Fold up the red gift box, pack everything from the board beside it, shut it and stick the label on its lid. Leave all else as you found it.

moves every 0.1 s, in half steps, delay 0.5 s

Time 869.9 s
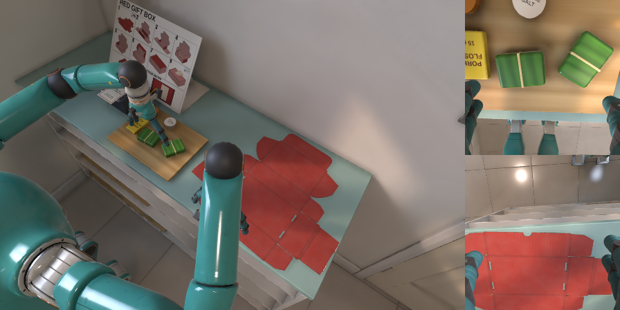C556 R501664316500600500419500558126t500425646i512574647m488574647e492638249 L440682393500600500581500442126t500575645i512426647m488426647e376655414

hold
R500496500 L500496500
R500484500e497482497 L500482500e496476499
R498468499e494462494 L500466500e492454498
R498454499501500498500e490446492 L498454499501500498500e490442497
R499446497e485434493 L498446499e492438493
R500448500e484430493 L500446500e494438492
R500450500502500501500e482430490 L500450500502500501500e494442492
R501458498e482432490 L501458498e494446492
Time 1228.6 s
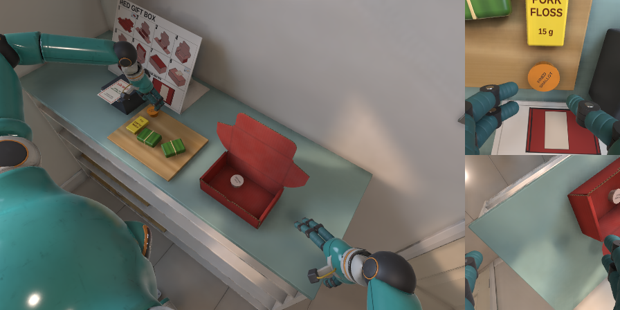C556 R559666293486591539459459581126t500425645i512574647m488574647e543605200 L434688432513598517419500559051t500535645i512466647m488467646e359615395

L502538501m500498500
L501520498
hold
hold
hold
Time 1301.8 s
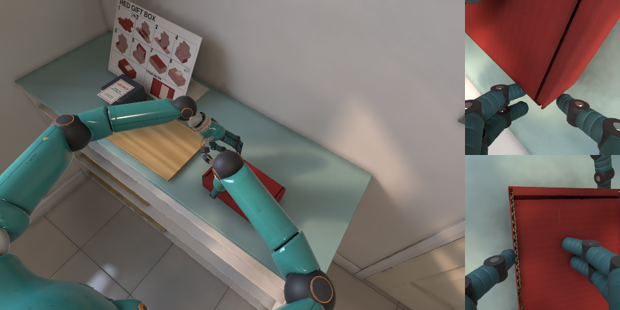C556 R505688351501594534560472575053t500463646i512529646m488538646e544642268 L510693384564577493427563525030t500524646i512476647m488477647e405643357

R505502504t500505500i500509502m500505502 L502502494t500496499i500506498m500503499
R501498498t500504499m500506502 L506502500t500487496i500512496m500510497
R496492494i500505501m500507502 L509498511t500479492i500518494m500516495
R492484491t500502500 L508494521t500479491i500519494m500516495
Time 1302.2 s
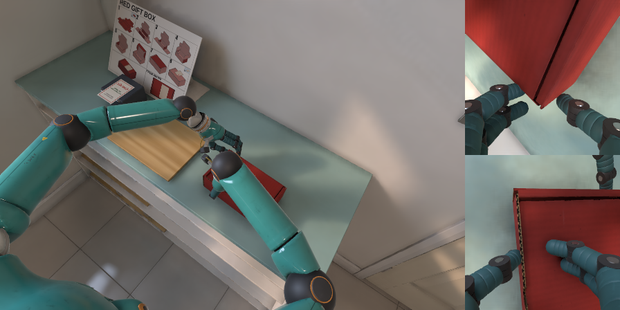C556 R504688350501594534559472575033t500470644i512513643m488527644e544642268 L510693384564577494426563524030t500524646i512475648m488477647e404643357

R504466487500494500500t500496501i500508501 L495478534t500490496i500511497m500509498
R526444485497482497500i500508500m500502500 L474454546t500516506i500490504m500489504e499470504
R550444481496468494500t500495500 L453436546t500518508i500487505e476460509
R571468475494456492500 L434432535
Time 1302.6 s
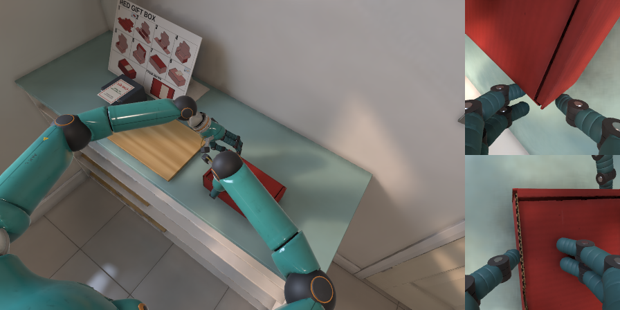C556 R505688350501594534560472575041t500468645i512524646m488528645e544641268 L510693384564577493426563524024t500521645i512477647m488480646e405643357

R586494469491450489500 L420444520498500499500
R592494471491448489500 L412450513493498496500
R590494468491446489500 L407464507486496491500
R588494468493446489500 L404478504480494485500
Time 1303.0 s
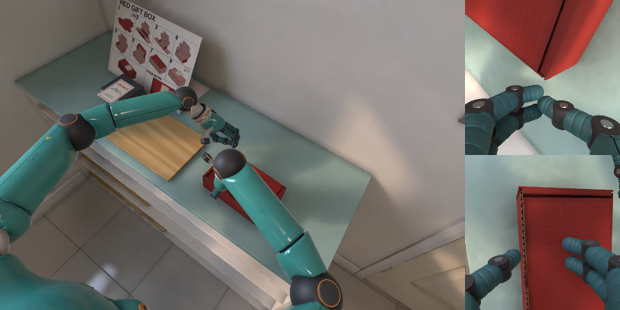C556 R506681347500594533555472579048t500467646i512531647m488532646e547638266 L509688391564577493427563525000t500506640i512491643m488491643e408641357

R586492467493446489500 L401486499473492479500
R586494469491446489500 L396494496468490475500e397512475
R586494469492446487500 L395496493466490474500
R588496468492446487500 L395498493468490475500
